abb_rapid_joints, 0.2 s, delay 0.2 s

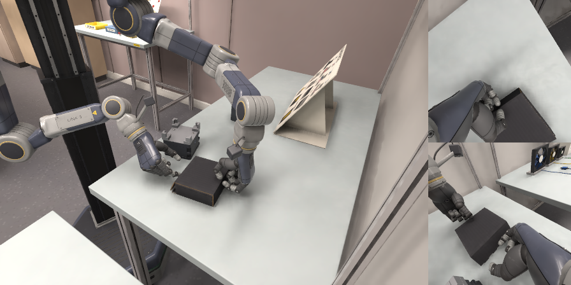R joints -47 11 -17 93 -29 -68 116, 386 173 31, 22 70 -68, 85 -47 -21, 27, tips 15 17 125, 14 75 125, 6 43 74, -10 40 66, -21 39 60. L joints 39 68 -79 59 72 -92 50, 515 238 40, -61 -37 -70, -61 -36 71, 1, tips 18 -35 106, 19 -59 107, 6 -44 69, -10 -40 62, -21 -39 55. Torso joints 611. Base. Camera 904 -73 527, -65 48 -58, 58 82 3
T_ROB_R: MoveAbsJ [-47.0,11.3,-16.7,93.4,-29.3,-68.4,116.1], vmax, fine, tool0;
T_ROB_R: g_MoveTo 26.7;
T_ROB_R: Set_thumb [15.1,17.3,124.6];
T_ROB_R: Set_index [13.9,74.6,125.4];
T_ROB_R: Set_middle [6.4,43.4,74.4];
T_ROB_R: Set_ring [-10.0,39.9,66.1];
T_ROB_R: Set_little [-20.9,39.1,59.5];
T_ROB_L: MoveAbsJ [38.7,67.6,-79.1,58.9,71.6,-92.4,49.6], vmax, fine, tool0;
T_ROB_L: g_MoveTo 1.0;
T_ROB_L: Set_thumb [17.9,-35.4,105.6];
T_ROB_L: Set_index [18.5,-59.1,106.9];
T_ROB_L: Set_middle [6.4,-43.6,69.4];
T_ROB_L: Set_ring [-9.6,-40.0,61.6];
T_ROB_L: Set_little [-20.6,-38.9,55.4];
Set_torso [611.2];
Set_base [0.0,0.0,0.0];

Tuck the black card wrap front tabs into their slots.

T_ROB_R: MoveAbsJ [-46.5,13.4,-16.3,91.0,-28.5,-67.6,115.6], vmax, fine, tool0;
T_ROB_R: g_MoveTo 30.0;
T_ROB_R: Set_thumb [15.4,16.5,124.3];
T_ROB_R: Set_index [14.8,80.8,125.3];
T_ROB_R: Set_middle [6.3,43.6,74.9];
T_ROB_R: Set_ring [-10.1,40.3,66.2];
T_ROB_R: Set_little [-20.5,39.2,59.6];
T_ROB_L: MoveAbsJ [38.7,67.5,-79.2,59.1,71.6,-92.3,49.6], vmax, fine, tool0;
T_ROB_L: g_MoveTo 0.0;
T_ROB_L: Set_thumb [17.7,-37.0,105.3];
T_ROB_L: Set_index [18.3,-57.2,106.8];
T_ROB_L: Set_middle [6.4,-43.6,66.4];
T_ROB_L: Set_ring [-9.6,-41.0,59.6];
T_ROB_L: Set_little [-21.0,-39.8,54.2];
